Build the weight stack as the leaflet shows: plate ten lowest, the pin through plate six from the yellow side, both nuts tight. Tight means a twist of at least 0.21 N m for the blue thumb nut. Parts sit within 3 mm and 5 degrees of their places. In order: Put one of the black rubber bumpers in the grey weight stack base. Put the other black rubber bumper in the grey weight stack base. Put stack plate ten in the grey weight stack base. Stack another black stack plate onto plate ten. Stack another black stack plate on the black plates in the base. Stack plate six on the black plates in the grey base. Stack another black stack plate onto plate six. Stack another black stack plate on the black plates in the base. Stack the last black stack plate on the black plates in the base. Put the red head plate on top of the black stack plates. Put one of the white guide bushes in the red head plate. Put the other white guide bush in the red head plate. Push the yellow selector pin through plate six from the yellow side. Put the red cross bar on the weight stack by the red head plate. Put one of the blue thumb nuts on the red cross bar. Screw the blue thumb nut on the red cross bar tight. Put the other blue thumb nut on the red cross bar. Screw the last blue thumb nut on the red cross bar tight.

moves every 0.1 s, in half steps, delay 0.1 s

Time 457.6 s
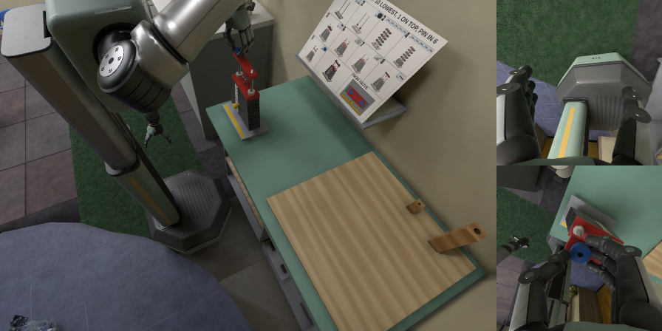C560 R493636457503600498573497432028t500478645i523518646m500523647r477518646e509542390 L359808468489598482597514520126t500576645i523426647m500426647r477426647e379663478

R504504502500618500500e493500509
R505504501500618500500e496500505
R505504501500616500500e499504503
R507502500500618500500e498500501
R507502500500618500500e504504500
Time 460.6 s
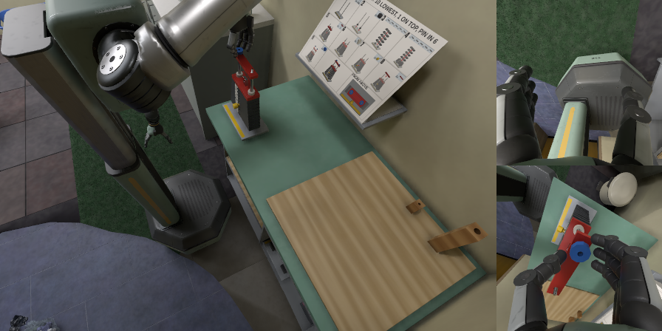C560 R494637456502600503554497584040t500470645i523527647m500528647r477527647e514545385 L359808468489598482597514520126t500576645i523426647m500426647r477426647e379663478

hold
hold
R502502499500454500500
R500502500500404500500
R500502500500386500500e479468503
R500502500500384500500
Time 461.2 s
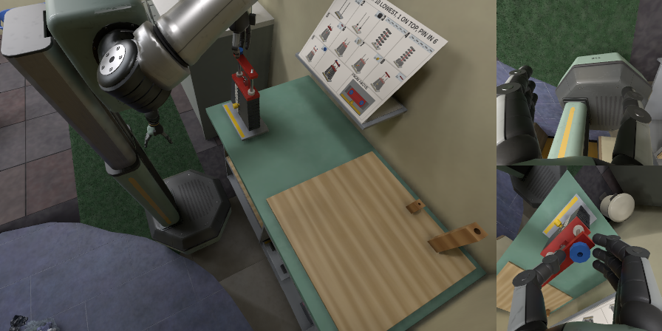C560 R494637456500600503501497600040t500470645i523528647m500528646r477528647e512542385 L359808468489598482597514520126t500576645i523426647m500426647r477426647e379663478

R500502500500384500500
R500502500500382500500e470468509
R500502500500384500500
R501502497500386500500
R501502497500386500500e469468507
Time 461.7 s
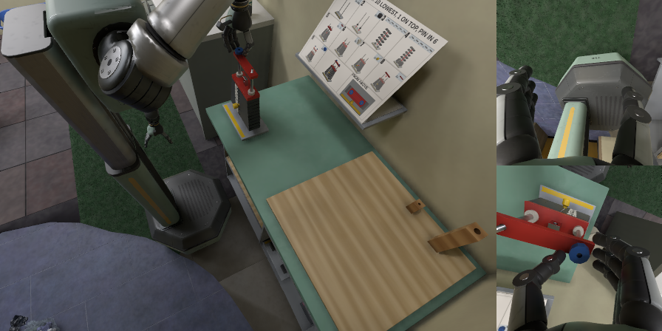C560 R494637457498600501412498548040t500470645i523528647m500528646r477528647e506535386 L359808468489598482597514520126t500576645i523426647m500426647r477426647e378663478

R502502496502384499500
R501502497501384502500e462468511
R501502497501384502500
R502502499500384500500
R501504497500386500500e457472514
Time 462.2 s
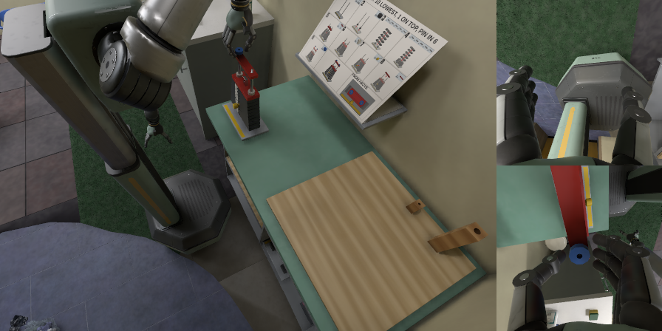C560 R494636457498600499417498444040t500470645i523528647m500528646r477528647e498527389 L359808468489598482597514520126t500576645i523426647m500426647r477426647e379663478

R501502497501386502500
R501502497501384502500
R501502497501382502500e484494508
R501502497501382502500e499502503
R502502499503384501500e501502502
